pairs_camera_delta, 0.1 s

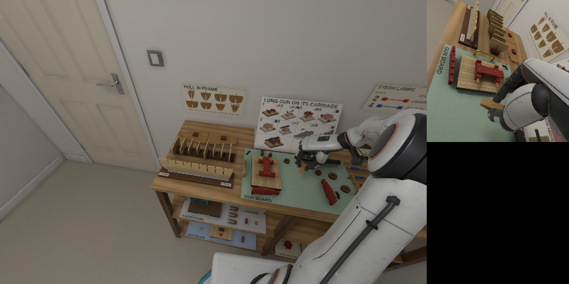R 412 109 787, 1 72 69, -81 -40 43, 2, tips 21 50 177, 22 84 178, 9 64 89, -14 60 80, -31 59 73. Base. Camera 1538, 0 -72 -70

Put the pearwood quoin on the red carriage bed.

position x=-51 y=-25 z=+26 rotation rx=-0.1 ry=-7.9 rz=-6.9 grip=-2 thumb thumb_x=+2 thumb_y=+17 thumb_z=-6 index index_x=+3 index_y=-17 index_z=-6 middle middle_x=+0 middle_y=-1 middle_z=+1 ring ring_x=+0 ring_y=+0 ring_z=+0 little little_x=+1 little_y=+0 little_z=+1 | base forward=+0 left=+0 turn_left=+0.0
